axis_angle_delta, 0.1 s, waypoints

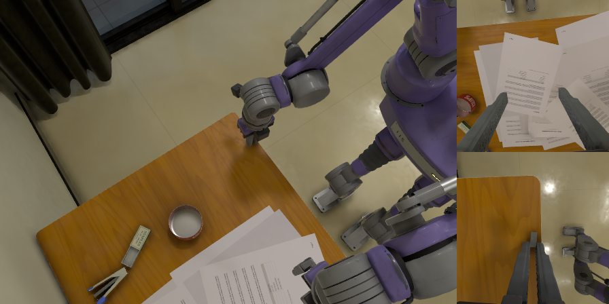R 360 -294 765, 0 -2 -100, -99 13 0, 8. L 507 75 989, 0 0 -100, 0 100 0, 80. Camera 642 -2 1746, -20 -29 -94, -83 56 0

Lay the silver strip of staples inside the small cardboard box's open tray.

right position: 5.3 1.0 4.6; rotation: 0.49 -0.34 -0.80 7.7; gripper: 0.6
left position: 0.0 0.0 0.0
